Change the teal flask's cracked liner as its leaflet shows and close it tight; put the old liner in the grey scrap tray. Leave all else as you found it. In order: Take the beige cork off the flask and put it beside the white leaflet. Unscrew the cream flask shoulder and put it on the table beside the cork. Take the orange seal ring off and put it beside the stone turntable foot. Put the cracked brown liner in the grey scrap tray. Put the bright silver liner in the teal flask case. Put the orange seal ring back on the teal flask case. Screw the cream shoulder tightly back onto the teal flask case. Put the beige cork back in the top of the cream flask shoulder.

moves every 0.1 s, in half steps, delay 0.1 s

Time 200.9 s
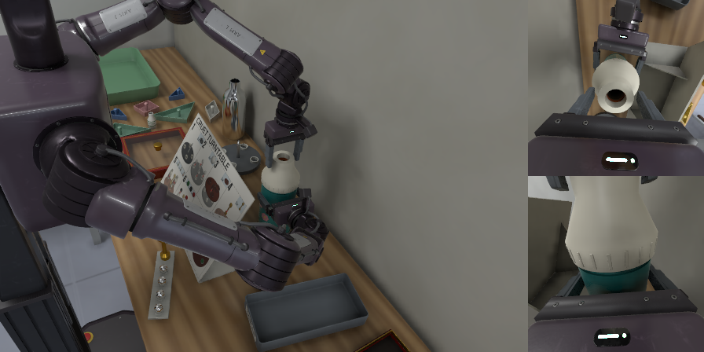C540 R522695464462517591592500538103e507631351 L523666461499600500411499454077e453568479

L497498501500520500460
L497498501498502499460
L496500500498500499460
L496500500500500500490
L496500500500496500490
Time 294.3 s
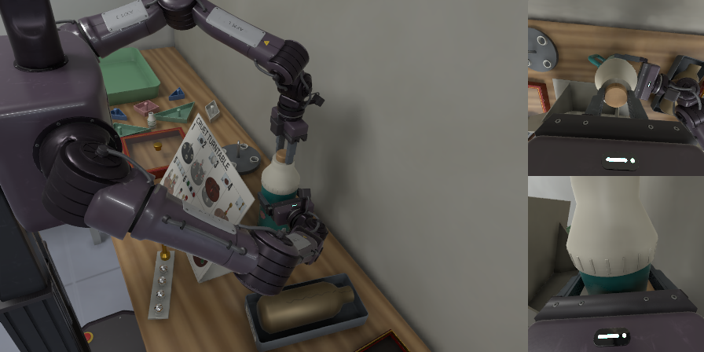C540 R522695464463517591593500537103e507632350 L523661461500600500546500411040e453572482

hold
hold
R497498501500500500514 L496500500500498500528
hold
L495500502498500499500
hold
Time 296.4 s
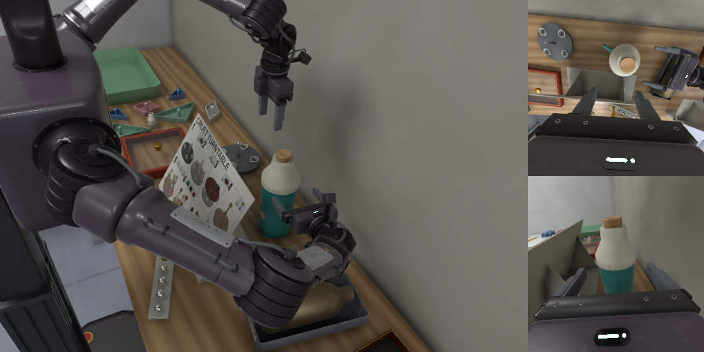C540 R532676439464517592593500537110e508617327 L511634462501600500547499412068e439552486

R503486490
hold
hold
L496498500
hold
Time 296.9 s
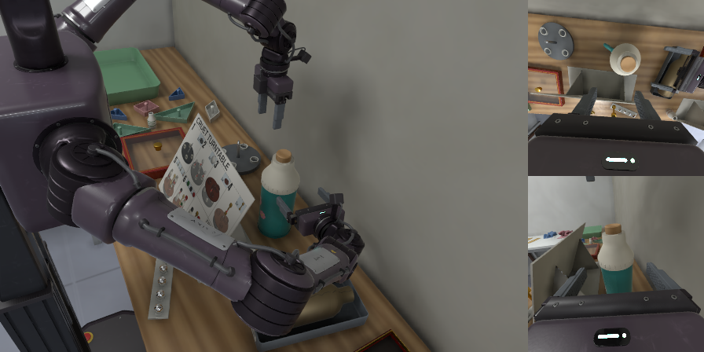C540 R534673436463517591593500537110e507614324 L511634463500600500547500412068e438551486

hold
hold
R499500502 L497498501
hold
L497500501
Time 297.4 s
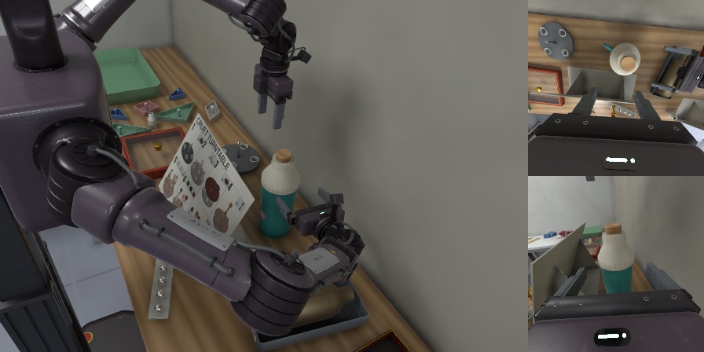C540 R534673435463517591593500537110e507614324 L511634462500600500547500412068e438551486

hold
hold
L496498500
hold
hold
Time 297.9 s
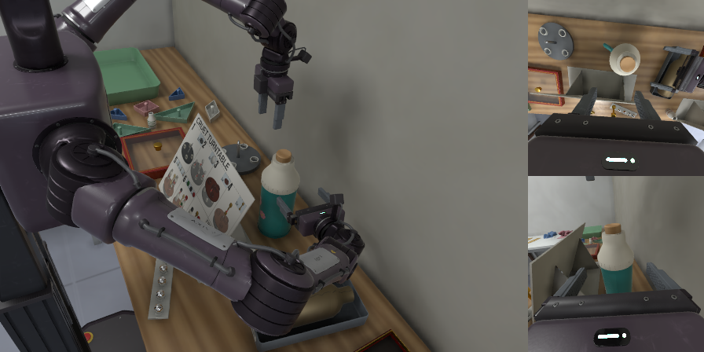C540 R534673436463517591593500537110e507615324 L511634462500600500547500412068e438551486

hold
hold
hold
hold
hold
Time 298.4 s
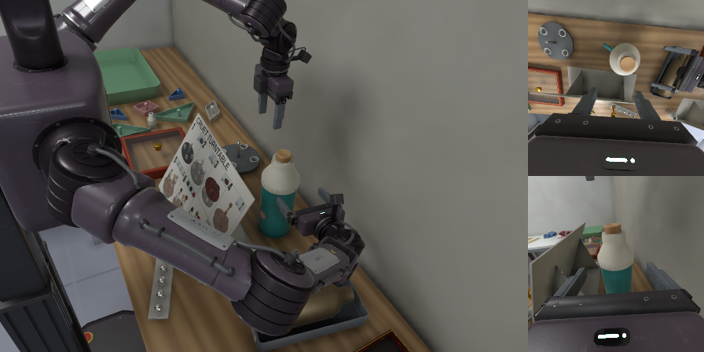C540 R534673436463517591593500537110e507615324 L511634462500600500547500412068e438551486

done
